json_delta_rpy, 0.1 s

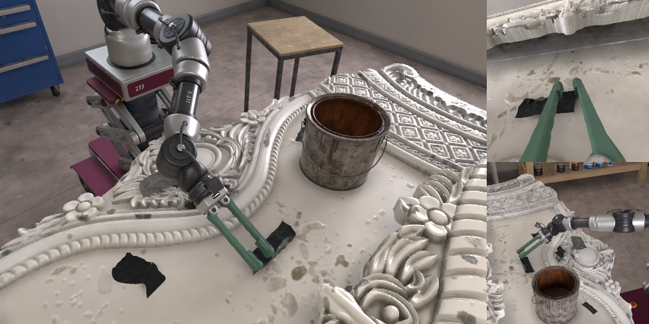R 906 -228 763, 87 10 -48, 12 -99 1, 21. Camera 1153 -535 1370, -52 52 -67, 69 73 3

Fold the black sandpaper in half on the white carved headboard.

{"arm": {"position": {"x": 0.4, "y": -0.3, "z": -2.3}}}
